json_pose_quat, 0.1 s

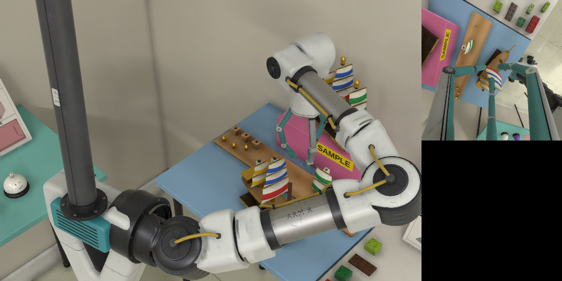R 495 -239 239, -2 0 -100, -95 31 2, 34, tips 0 -24 199, 20 12 199, -20 12 199. Base. Camera -501 -653 1230, 62 43 -66, 53 -84 -4
{"arm": {"position": [0.495, -0.239, 0.239], "rotation": [0.008, 0.588, -0.809, -0.005], "gripper": 0.034, "thumb": [0.000, -0.024, 0.199], "index": [0.020, 0.012, 0.199], "middle": [-0.020, 0.012, 0.199]}, "base": [0.000, 0.000, 0.000]}

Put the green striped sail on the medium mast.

{"arm": {"position": [0.534, -0.246, 0.224], "rotation": [-0.002, 0.439, -0.898, 0.003], "thumb": [0.000, -0.023, 0.199]}}
